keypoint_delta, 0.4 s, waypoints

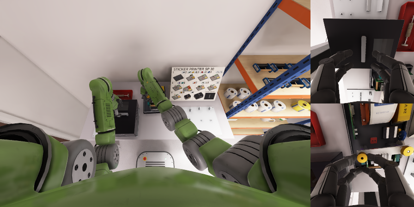R -59 704 453, 0 100 0, 100 0 -3, 19, tips 19 -17 146, 18 18 147, -18 6 145, -18 -5 146. L -251 630 309, 0 100 0, 0 0 100, 46, tips 18 31 147, 18 -31 147, -18 -31 146, -18 31 147. Base. Head 0 60. Camera 827, 0 87 50, 100 0 0

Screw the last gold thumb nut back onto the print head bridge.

R500503500515500501486500502t500509497i500487495m500490495r500511495 L500500500500500504500500495t500499500i500500499m500500500r500500500 B500500500
